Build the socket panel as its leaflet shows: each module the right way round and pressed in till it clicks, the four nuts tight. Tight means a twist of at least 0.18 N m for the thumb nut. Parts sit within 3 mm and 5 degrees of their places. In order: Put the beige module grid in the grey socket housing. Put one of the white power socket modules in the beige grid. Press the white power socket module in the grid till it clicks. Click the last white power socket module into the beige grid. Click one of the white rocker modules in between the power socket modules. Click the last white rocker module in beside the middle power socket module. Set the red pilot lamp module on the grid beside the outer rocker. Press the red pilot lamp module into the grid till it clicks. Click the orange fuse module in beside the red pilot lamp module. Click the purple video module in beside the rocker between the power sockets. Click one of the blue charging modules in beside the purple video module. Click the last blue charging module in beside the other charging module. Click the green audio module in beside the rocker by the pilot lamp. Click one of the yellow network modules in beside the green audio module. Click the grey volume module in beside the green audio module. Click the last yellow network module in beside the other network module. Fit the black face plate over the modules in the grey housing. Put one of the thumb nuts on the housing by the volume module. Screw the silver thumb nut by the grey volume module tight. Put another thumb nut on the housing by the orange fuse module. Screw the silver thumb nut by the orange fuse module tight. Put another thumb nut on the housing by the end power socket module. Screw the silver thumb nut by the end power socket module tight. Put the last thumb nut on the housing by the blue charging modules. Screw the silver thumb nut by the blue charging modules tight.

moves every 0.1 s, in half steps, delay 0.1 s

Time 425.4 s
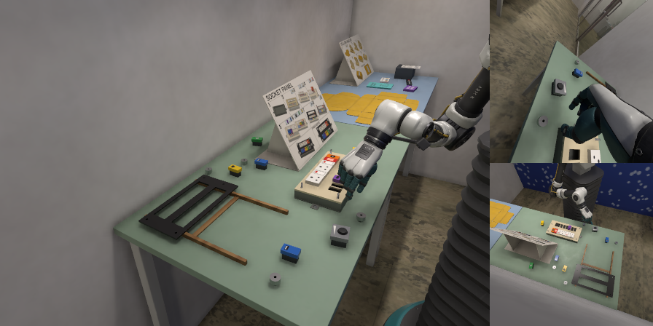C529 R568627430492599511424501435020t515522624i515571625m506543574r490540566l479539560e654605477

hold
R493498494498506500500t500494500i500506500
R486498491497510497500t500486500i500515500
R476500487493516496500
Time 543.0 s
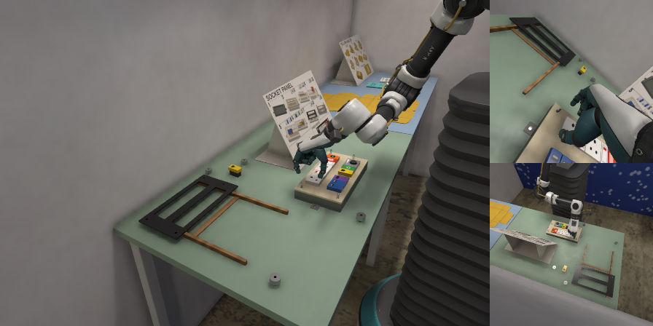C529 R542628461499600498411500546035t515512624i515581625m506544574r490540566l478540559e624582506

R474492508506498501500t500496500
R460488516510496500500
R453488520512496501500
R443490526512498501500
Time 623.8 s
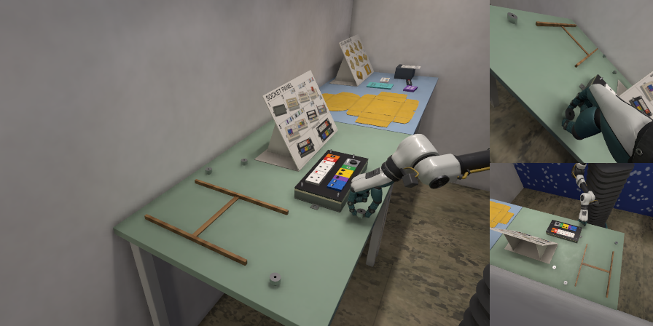C529 R574642429499600499406500533008t517531624i518564625m507544563r490541557l478541551e677585417

R500424510500502498500m500501500r499502499l500501500
R504434529503506497500
R508458555505514497500
R512480576505520495500
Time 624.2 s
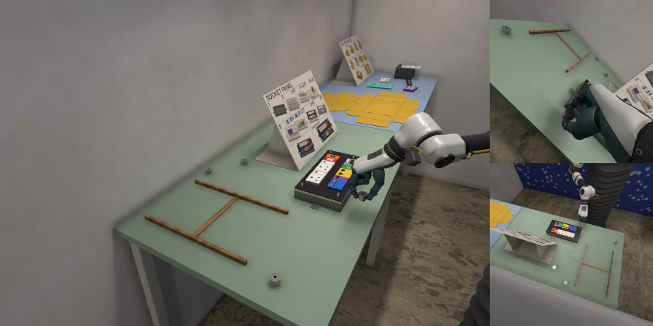C529 R575629433500600500407500536008t518531624i518564625m507545563r490543556l478542551e677581426

R510490582505522495500
R510490584507524495500
R512492583507524495500
R514494583505526495500
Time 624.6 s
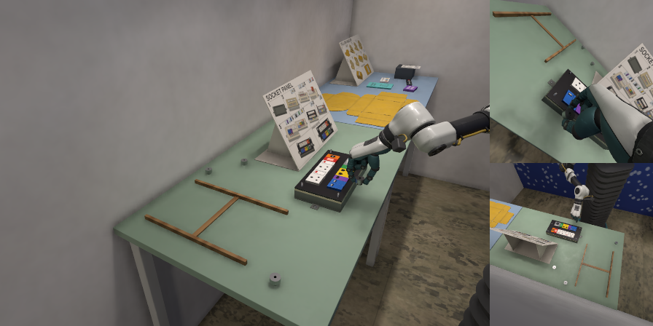C529 R577627449503600504413501549008t518531624i518564625m507545563r490543556l478542551e677570443

R514496583505528495500
R516496585505532495500
R516498585505532497500
R518498584502532498500
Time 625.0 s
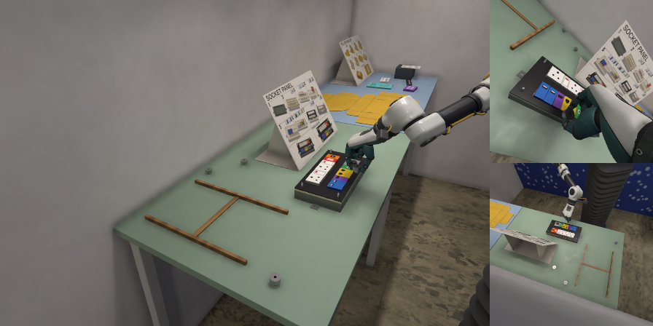C529 R581627466507600505424502565008t518531624i518564625m507545563r490543556l478542551e674558456

R516498584502534500500
R517496582502536502500
R518494584501538504500
R521494580501538506500
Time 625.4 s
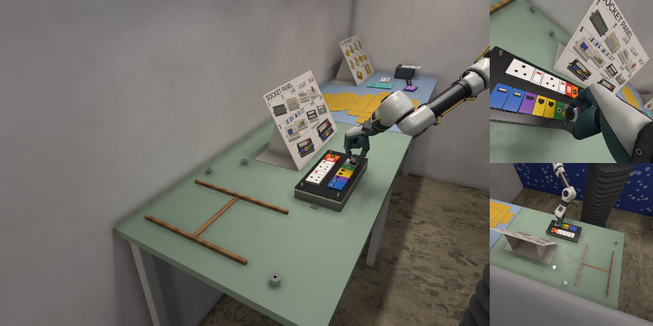C529 R584627483508600504441501581008t518531624i518564625m507545563r490543556l478542551e670547464

R519494574501536506500
R517498561501532506500
R517498553498528508500
R517502543498524508500
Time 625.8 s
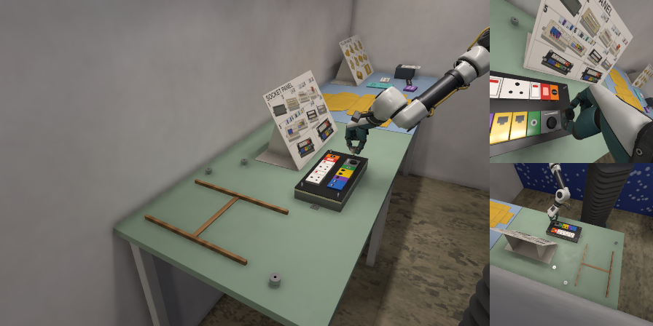C529 R588627497504600502462499592008t518531624i518564625m507545563r490543556l478542551e667538468

R513504532499520506500
R510510521499514506500
R504512509
R502512500
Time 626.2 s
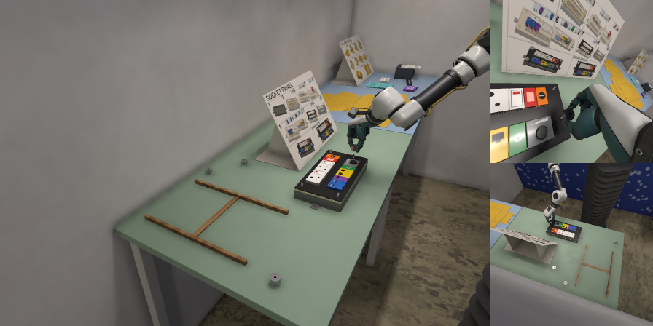C529 R590629503499600501473499596008t518531624i518564625m507545563r490543556l478542551e666538468

R499510496
R499506496
hold
hold
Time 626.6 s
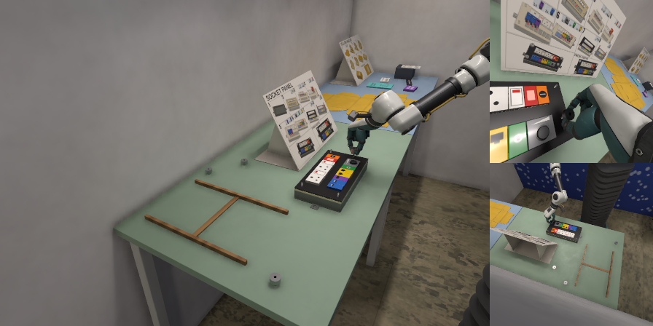C529 R590631503499600501473499596008t518531624i518564625m507545563r490543556l478542551e668544466

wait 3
R500494498
hold
hold
R500496498
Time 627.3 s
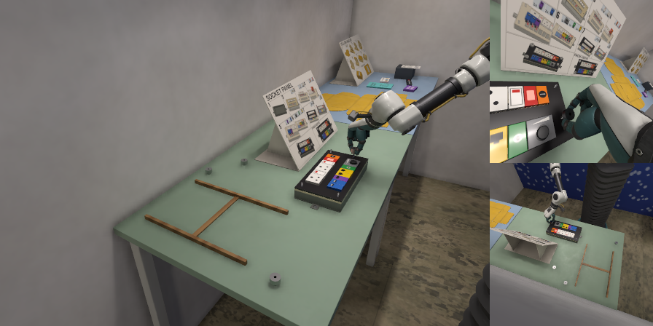C529 R590631503499600501473499596008t518531624i518564625m507545563r490543556l478542551e668544466

hold
hold
R498498498500502498500
R500500498503502497500
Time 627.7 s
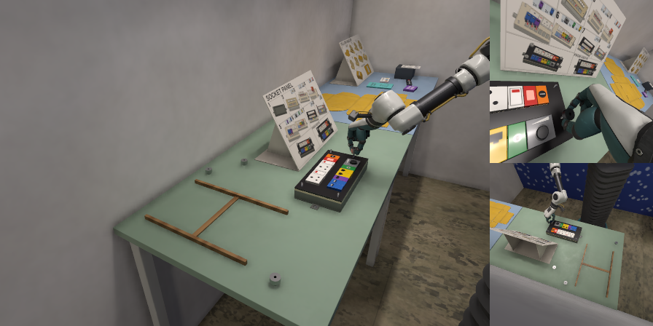C529 R591631503499600501473499596008t518531624i518564625m507545563r490543556l478542551e668544466

R500502498
R502502498505500497500
hold
hold
